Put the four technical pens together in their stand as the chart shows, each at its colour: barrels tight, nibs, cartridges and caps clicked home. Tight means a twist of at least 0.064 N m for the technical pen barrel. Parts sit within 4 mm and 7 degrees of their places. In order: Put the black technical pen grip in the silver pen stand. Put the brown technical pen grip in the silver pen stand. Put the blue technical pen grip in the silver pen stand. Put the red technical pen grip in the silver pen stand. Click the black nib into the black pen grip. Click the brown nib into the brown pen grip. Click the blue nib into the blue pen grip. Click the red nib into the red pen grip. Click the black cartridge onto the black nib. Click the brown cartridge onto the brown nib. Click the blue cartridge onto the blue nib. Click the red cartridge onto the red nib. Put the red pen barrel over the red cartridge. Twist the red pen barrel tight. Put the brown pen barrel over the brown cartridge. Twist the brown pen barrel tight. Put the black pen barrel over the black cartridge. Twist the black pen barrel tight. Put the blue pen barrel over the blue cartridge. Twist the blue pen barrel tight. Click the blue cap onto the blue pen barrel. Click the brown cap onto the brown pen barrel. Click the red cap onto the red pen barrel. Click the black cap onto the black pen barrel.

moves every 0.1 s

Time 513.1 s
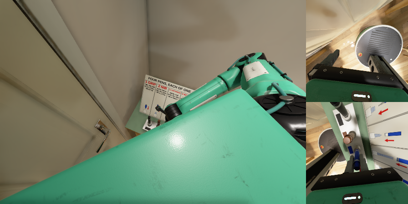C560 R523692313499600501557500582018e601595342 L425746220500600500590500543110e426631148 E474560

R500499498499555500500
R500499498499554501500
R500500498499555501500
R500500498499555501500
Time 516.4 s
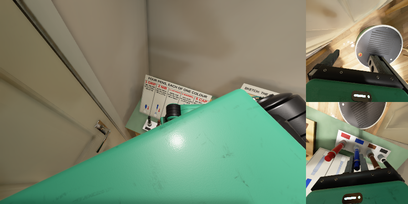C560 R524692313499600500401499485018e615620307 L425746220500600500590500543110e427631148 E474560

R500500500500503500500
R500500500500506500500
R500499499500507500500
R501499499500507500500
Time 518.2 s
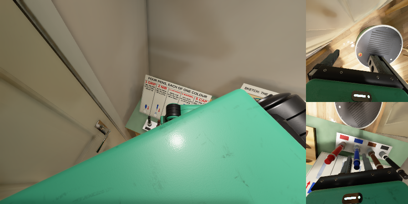C560 R524692313500600500400500498034e615622305 L425746220500600500590500543110e426631148 E474560

R500490500
R500481499
R500472498
R502463503500497500500
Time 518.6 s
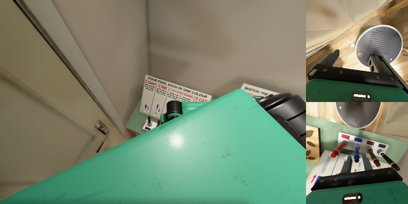C560 R524683313499600500400499498034e616620306 L425746220500600500590500543110e426631148 E474560

R505455510500494500503
R510455520500489500500
R515461527500484500496
R518466532500481500500
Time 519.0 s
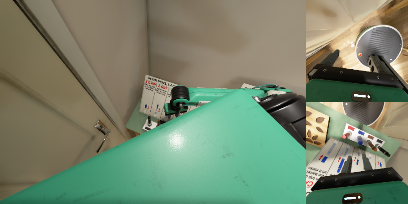C560 R529666322499600500402499480033e620610314 L425746220500600500590500543110e427631148 E474560

R519467533500481500500
R518470533500481500500
R517474532500481500500
R516477530500481500500
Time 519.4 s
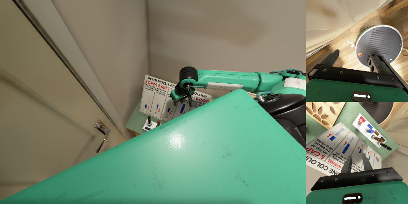C560 R536654336499600500412499453033e627594319 L425746220500600500590500543110e426631148 E474560

R516479527500481499503
R515481527500481500500
R513484525500481500500
R513486525500481500496
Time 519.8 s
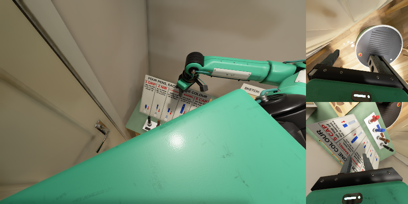C560 R542647348500600499428499431036e630585320 L425746220500600500590500543110e426631148 E474560

R513488524501481500500
R513490525501481500500
R514492525500481500500
R514495525500481500500
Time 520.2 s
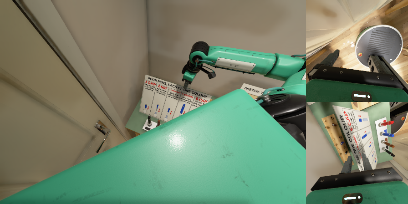C560 R548643359499600499450499413032e632579320 L425746220500600500590500543110e426631148 E474560

R514498525500481500500
R515501525501481500500
R516504525501481500500
R517508526500481500500
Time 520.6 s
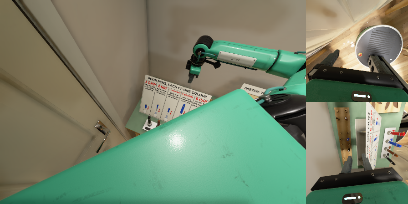C560 R555644370500600499476499403032e632577320 L425746220500600500590500543110e426631148 E474560

R518512528500481500500
R518522528501482500500
R518533526501483500500
R514543519501487500500
